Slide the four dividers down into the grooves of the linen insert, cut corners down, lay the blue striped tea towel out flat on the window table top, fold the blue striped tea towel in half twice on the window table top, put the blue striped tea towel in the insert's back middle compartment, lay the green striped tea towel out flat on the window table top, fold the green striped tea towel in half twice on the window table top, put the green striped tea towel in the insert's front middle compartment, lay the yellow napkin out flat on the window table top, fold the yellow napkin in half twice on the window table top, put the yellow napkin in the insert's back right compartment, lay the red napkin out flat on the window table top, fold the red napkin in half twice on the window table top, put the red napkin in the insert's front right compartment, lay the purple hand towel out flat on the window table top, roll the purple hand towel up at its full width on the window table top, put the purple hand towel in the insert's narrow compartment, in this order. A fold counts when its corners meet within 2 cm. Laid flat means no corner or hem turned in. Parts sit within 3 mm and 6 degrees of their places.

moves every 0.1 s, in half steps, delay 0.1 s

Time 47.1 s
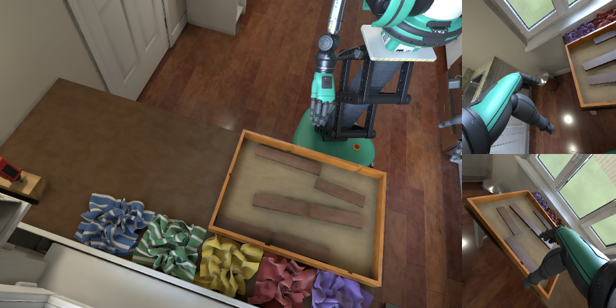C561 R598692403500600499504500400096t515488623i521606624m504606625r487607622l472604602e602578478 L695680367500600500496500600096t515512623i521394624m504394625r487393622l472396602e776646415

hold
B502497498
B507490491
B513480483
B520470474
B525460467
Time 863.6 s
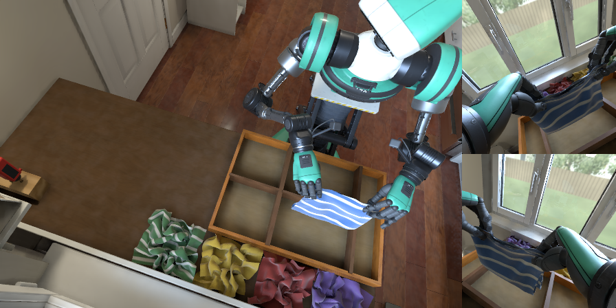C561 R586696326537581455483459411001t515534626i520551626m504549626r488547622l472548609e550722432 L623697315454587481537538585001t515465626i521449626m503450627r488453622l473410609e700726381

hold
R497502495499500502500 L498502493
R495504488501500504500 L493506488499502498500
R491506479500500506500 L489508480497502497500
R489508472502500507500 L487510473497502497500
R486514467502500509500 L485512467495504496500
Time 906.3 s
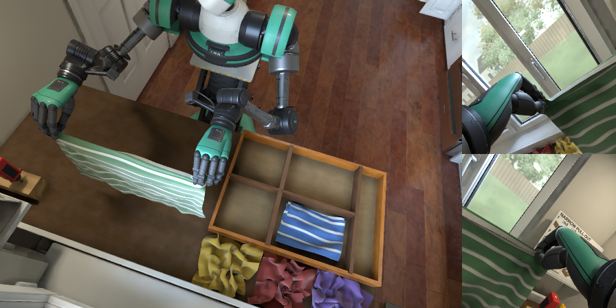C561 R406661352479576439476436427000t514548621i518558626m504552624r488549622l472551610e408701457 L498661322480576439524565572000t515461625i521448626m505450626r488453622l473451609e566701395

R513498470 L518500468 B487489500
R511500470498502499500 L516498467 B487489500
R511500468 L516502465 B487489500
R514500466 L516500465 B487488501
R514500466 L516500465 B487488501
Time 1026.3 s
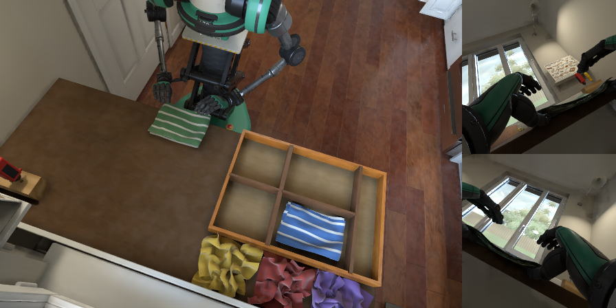C561 R456749447511521403502402479060t515510625i521584625m504585625r487585621l473587609e433727572 L492747435430524433518597516060t515491625i521416625m504416625r487415622l472413609e596725509

hold
R500502500t500504500i500495500m500495500r500495500l500494500 L499502502t500496500i500505500m500505500r500505500l500506500
R499506502 L499504502
R499508502t500504500i500495500m500495500r500495500l500495500 L501506502t500496500i500505500m500505500r500505500l500505500
R499508502t500504500i500495500m500495500r500495500l500494500 L502506501t500496500i500505500m500505500r500505500l500506500
R499506502t500504500i500495500m500495500r500495500l500494500 L502508501t500496500i500505500m500505500r500505500l500506500
R499504502t500504500i500495500m500495500r500495500l500495500 L500508500t500496500i500505500m500505500r500505500l500506500
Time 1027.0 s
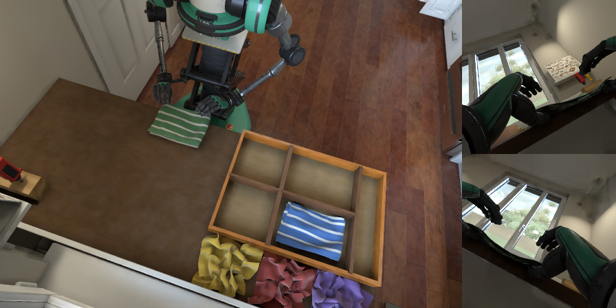C561 R456751447511521403502402480049t515514625i521578625m504578626r487579621l473579609e433728572 L492748435430524433518597516049t515486625i521422625m504422625r487422622l472421609e595726509

R499506502t499504500i500495500m500495500r500495500l500495500 L500508500t500496500i500505500m500505500r500506500l500506500
R499506502t499505500i500495500m500495500r500495500l500495500 L500506500t500495500i500505500m500505500r500506500l500505500
R499508502498502499500t500505500i500495500m500495500r500495500l500495500 L502506501t500495500i500504500m500505500r500506500l500505500
R499508502t500505500i500495500m500495500r500495500l500495500 L502506501t500495500i500504500m500505500r500506500l500505500
R499508502500500500500t500505500i500495500m500495500r500495500l500495500 L502506501t500495500i500504500m500505500r500506500l500505500
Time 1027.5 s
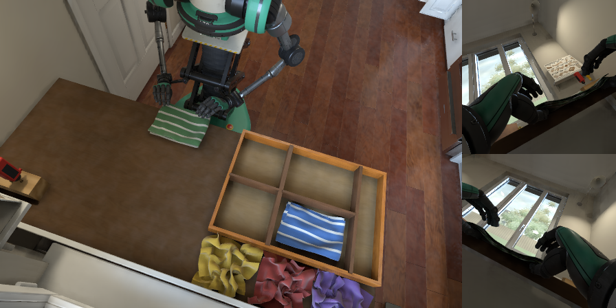C561 R455753448511520403502402480034t515521625i521569625m504570626r487570621l473571609e434728572 L492750435430524433518597516034t515479625i521430625m504430625r487431622l472431609e595726509

R499506502t500506500i500495500m500495500r500495500l500495500 L502508501t500494500i500504500m500505500r500506500l500505500
R499506502t500506500i500495500m500494500r500495500l500496500 L502508501t500494500i500505500m500505500r500506500l501505500
R499508502t500506500i500495500m500494500r500495500l500496500 L500508500t500494500i500505500m500505500r500506500l501505500
R499508502t500506500i500495500m500494500r500495500l500496500 L499508502498502501500t499494500i500505500m500505500r500506500l500505500
R500506500t500506500i500495500m500494500r500495500l500496500 L501506502t499494500i500505500m500505500r500506500l500505500
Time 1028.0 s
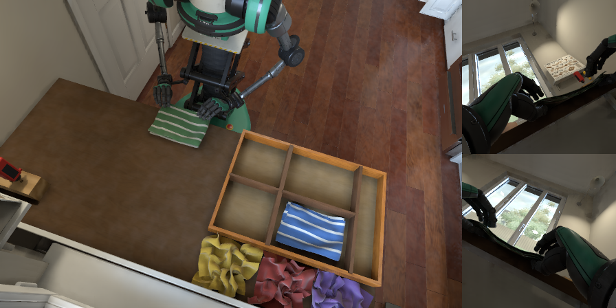C561 R455755448511520403502402480017t515529625i521561626m504561626r487562621l473563609e434728571 L492752435430524433518597516018t516471625i521437625m504439625r487441622l473439609e595726508

Rt500506500i500494500m500494500r500495500l500496500 L502504501500500500500t500494500i500505500m500505500r500506500l500505500
Rt500506500i500494500m500494500r500495500l500496500 Lt500494500i500505500m500505500r500506499l500505500
Rt500507500i500494500m500494500r500495500l500496500 Lt500494500i500505500m500505500r500506499l500505500
Rt500508499i500494499m500494499r500495500l500496500 Lt500493500i500506500m500505500r500505500l500505500
Rt500510499i500492498m500494499r500495500l500495500 Lt500491499i500507499m500506499l500504500
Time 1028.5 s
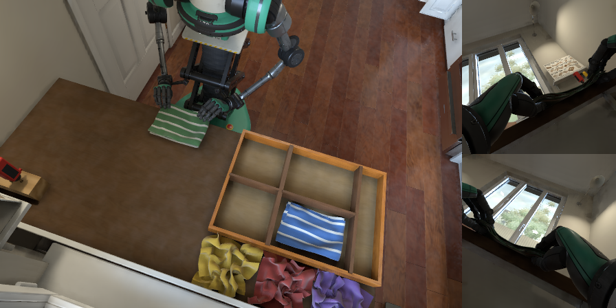C561 R455755449511520403502402480003t515536626i521554627m504552627r487554622l473556609e434728571 L493753436430523433517597516003t515463626i521444626m504446626r487451622l472448609e594727508

Rt500512497m500496498r500494500l500493500 Lt500495498i500509498m500507499
Rt502525491i499486495m501492496 Lt500488496m500504498
Rt503537483i497480491m501488493l500497500 Lt502474491i499514495m501507496
Rt504539481i497478490m501487493 Lt504462484i498518492m501509495
Rt503539481 Lt504459481i498520490m501510494
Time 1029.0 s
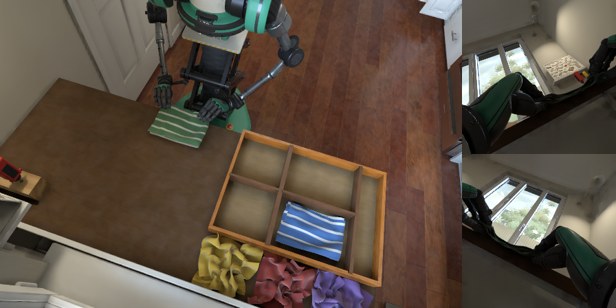C561 R455755449511520403502402480000t516537626i523552626m504552627r487547622l473549609e434728571 L493753436430523433517597516001t515464626i521447626m504449626r487452622l472451609e594727508

Lm501511494
hold
hold
Li499523490
hold
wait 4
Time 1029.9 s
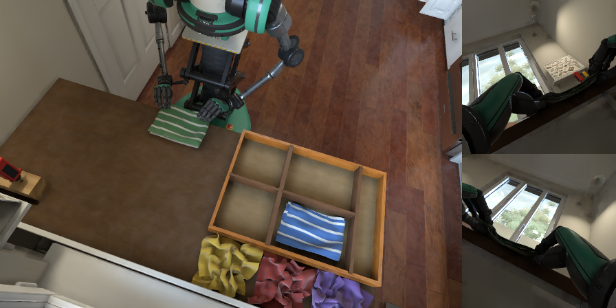C561 R455755449511520403502402480000t516537626i521553626m506552627r487547622l473549609e434728571 L493753436430523433517597516000t515462626i521446627m502449626r487451623l472451609e594727508

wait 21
R501496498 L500498500
R499492498 L500494500e505498495
R499488498 L500492500e505496495
R499488498 L498490499
R499488498498498499500 L498490499
R498490499t502530488i499482493m499490495 L499492502500498500500
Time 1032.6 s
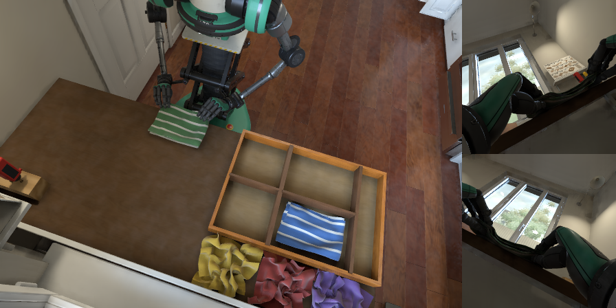C561 R455753448512520403502402480000t516537626i521553626m506552627r487547622l473549609e434728571 L492751436430523433517597516000t515462626i521446627m502449626r487451623l472451609e595726507

R501488498t501522492i499487495m498492496 L499492502
R501488498 L500490500
R500488500 L501488498
R500488500 L500490500
R500488500 L500492500
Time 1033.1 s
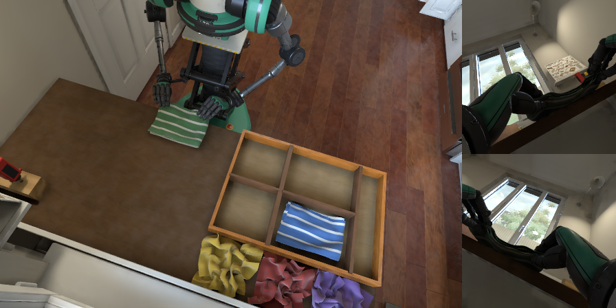C561 R455751448512520403502402480000t515536626i521552626m503551627r487547622l473549609e433728572 L492749436430523432517597516000t515462626i521446627m502449626r487451623l472451609e596726508

R500488500500498500500 L500492500
R501488498 L500490500500498500500
R501488498 L500490500
R500488500 L500490500
R500488500 L501490498
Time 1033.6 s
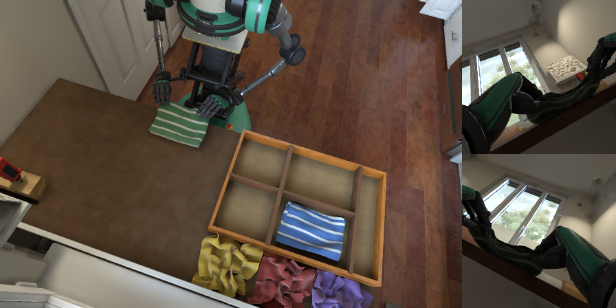C561 R455748448513520403502402480000t516536626i521552626m503551627r487547622l473549609e432727573 L492747436431524432517597516000t515462626i521446627m502449626r487451623l472451609e596725509

L500492500
hold
hold
hold
R500498500
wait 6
R497492495504500499500 L500492494505500497500
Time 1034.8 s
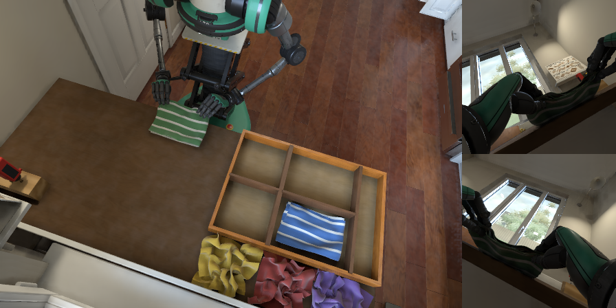C561 R455746447513520403502402480001t516536626i521552626m503551627r487547622l473549609e432727573 L492746436431523432517597516000t515462626i521446627m502449626r487451623l472451609e596725509

R496482491509500498500 L497482489509500496500
R494472486513500498500 L496470484514500496500
R491466481516500494500 L493464479516498494500
R491456474519500493500 L493458475519498493500
R491450473521500493500t501525491i499487495 L492452471521500493500
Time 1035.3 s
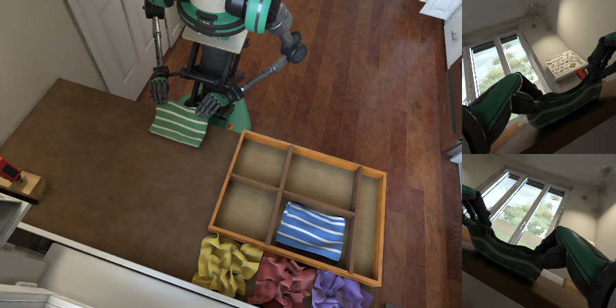C561 R454741444514529405499405470001t515536626i521552626m503551627r487547622l473549609e431725575 L491740432432533434521594526000t515462626i521446627m502449626r487451623l472451609e597724511

R490448470523500494500t502528489i499485494m502491495 L492450471523500494500
R490450470523500492500t502531487i498484493m502490495 L492450471523500492500
R488452470523500492500t502535485i497482492m502489494 L490450468523500492500
R488452470523500492500t502539483m501488494 L489450466523500492500
R488454468525502493500t503542481i492483492m500487493 L487454465523500492500
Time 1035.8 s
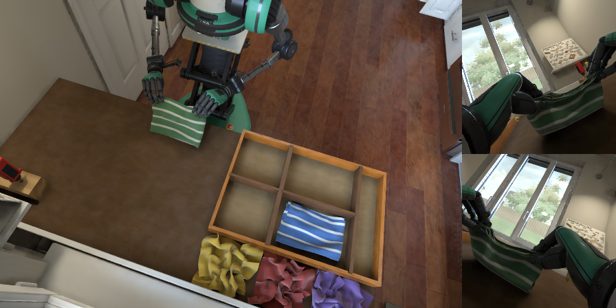C561 R451729436517547413494413451000t516536626i525551626m505552627r487547622l473549609e433726573 L489728424435550443527585545000t515462626i521446627m502449626r487451623l472451609e588728520

R488456463525502493500i496479490 L488458463523500492500e370534517
R489458459525500493500t504540481 L486460461526500491500e390530483
R487460457525500493500i496478490e524534424 L487462459526498491500e416526453
R487460457525500493500 L489464459526498491500e438522433
R489460459523500492500e495524409 L491464460525500493500e455518419
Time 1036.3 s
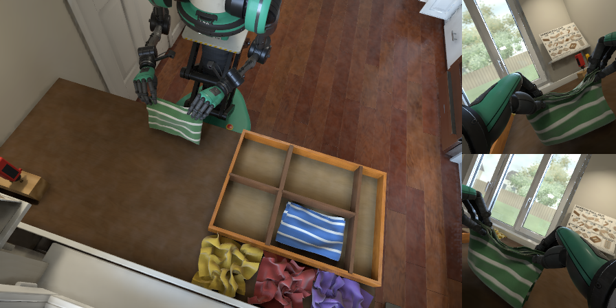C561 R448719426520564426487427433000t514537626i522553626m501551626r487547622l473549609e439734560 L485718414439566456533571562000t515462626i521446627m502449626r487451623l472451609e560736520

R488460461523500492500e470512408 L489462459525500493500e467514403
R486460463525500493500t504537483i497480491m504489494e463504404 L486460461523500492500e478506394
R488456463525500493500t505539482i497479490e457496401 L486458463523500492500e485498390
R489454466523500494500t505540481i497478490m502488494e449486402 L489454466521500491500e490488387
R488452468521502493500m499487493e454478406 L490452468521500491500e494480388
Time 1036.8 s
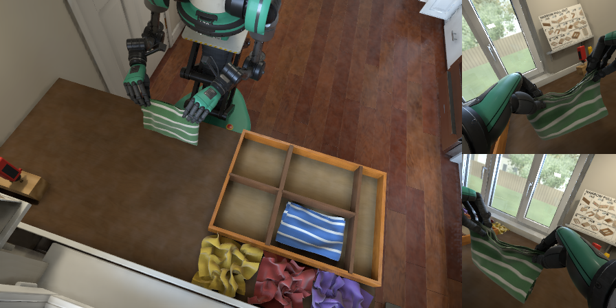C561 R445708416526577442483445418000t515537626i521553626m505551627r487547622l473549609e430736530 L482708404445579473537552577000t515462626i521446627m502449626r487451623l472451609e551738490

R487452471520502495500e469476410 L491452473519500493500e499474394
R490454476516500494500t504537484i498479491m502488494 L491456479516500494500e507470409
R495462482514500496500t503529489i498483493m503491496 L494464484514500496500e511470424
R495472488509500496500t503524491i499486494m503492496 L495472488509500496500e512474443
R498480493506500500500t503523492i500487495 L496480491507500498500e509480461
